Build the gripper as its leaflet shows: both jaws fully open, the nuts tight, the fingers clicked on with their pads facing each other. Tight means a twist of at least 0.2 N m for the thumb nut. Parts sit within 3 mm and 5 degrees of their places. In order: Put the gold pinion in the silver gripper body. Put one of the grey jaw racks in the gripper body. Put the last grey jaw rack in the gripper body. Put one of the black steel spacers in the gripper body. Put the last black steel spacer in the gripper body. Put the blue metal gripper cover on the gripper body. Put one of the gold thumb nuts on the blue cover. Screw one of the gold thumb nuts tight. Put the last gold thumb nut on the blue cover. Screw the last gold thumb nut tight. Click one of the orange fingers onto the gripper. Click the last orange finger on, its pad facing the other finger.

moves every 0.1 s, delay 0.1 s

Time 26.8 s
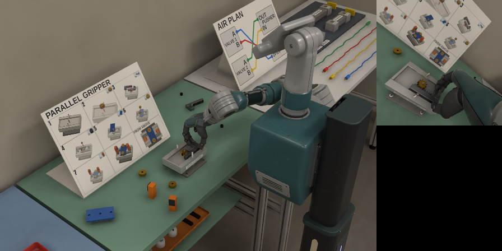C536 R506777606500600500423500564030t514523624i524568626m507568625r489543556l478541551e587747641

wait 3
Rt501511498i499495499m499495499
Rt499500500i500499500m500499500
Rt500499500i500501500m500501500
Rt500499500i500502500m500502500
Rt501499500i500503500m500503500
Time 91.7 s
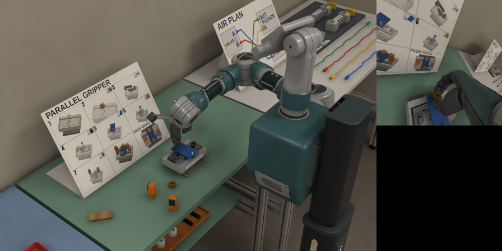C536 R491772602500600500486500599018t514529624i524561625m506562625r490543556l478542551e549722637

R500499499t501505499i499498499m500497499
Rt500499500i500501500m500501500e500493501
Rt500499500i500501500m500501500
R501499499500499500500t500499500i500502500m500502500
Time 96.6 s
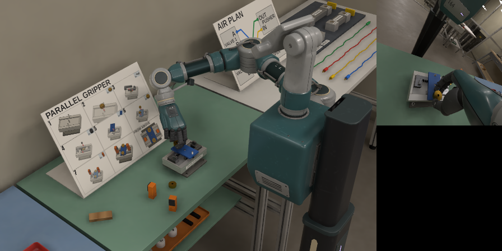C536 R491773602500600500533500406017t515530624i524562626m507564625r490540561l479540555e554711640

R499499499500557501500t503520493i498488496m499488495l500500498
R499499499500555501500r500501498l500501498e542488512
R499499499500553501500r500501498e535476507
R499499500500545501500
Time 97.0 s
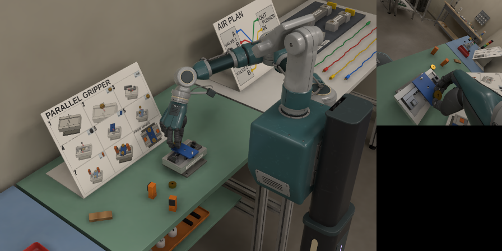C536 R491773601501600501453501412017t516531624i524561626m506563625r490541558l479541552e573708647

R499499500500535501500e515473500
R499499500500530501500t501520494r499501499l500501499
R499499500501529501500
R500499500501528500500e496472493
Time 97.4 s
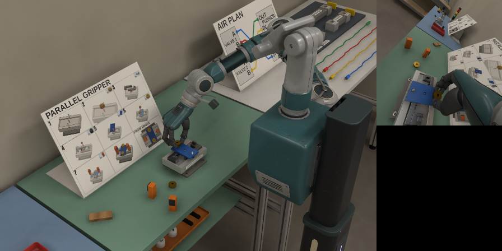C536 R491773601500600500415500448017t516530624i524561626m506562625r490541557l478542551e579697647

R500499500501526500500t501520493m500490496r500502499
R500499500501526500500
R500499500500528500500t500517495i498490497m500492497
R500500500500534500500t500515495i498491497m500492497
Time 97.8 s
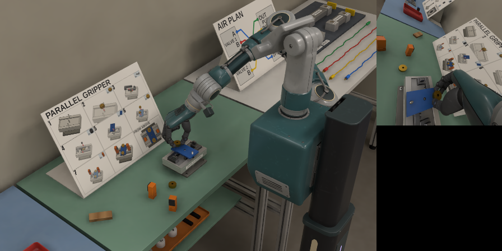C536 R491773601501600500401501485017t516530624i524561626m506563625r490543556l478542551e578690646

R499500500500542500500t500517494i498490496m500491496e479510497
R499500500501548500500t501519494i498489496m500490496
R499499500501553499500t501521493i497489496e457504488
R500499500500556499500m499490496
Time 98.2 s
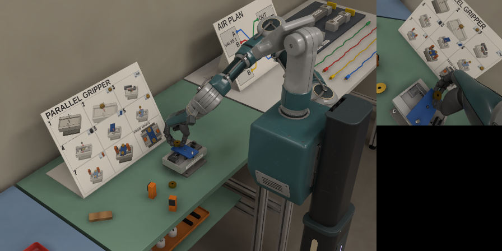C536 R491773601500600500412500547017t515530624i525561625m507562625r490543556l478542551e570695645

R500500500500557500500e450506479
R500499500501551500500
R501499499501540499500
R501499499500527499500e481505489
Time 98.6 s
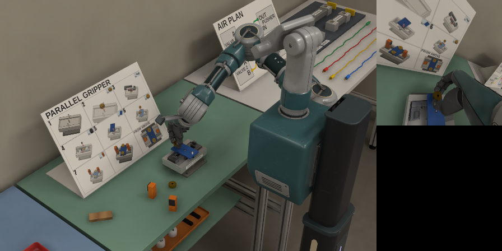C536 R490773602500600500469500595017t515529624i523561625m506562625r490543556l478542551e551697637

R501499499500513499500
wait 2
Rt501517494i499492497m500493497
R501498499t500507498i500497499m500497499
Rt500499500i500501500m500501500
R501498499500498499500t500499500m500501500
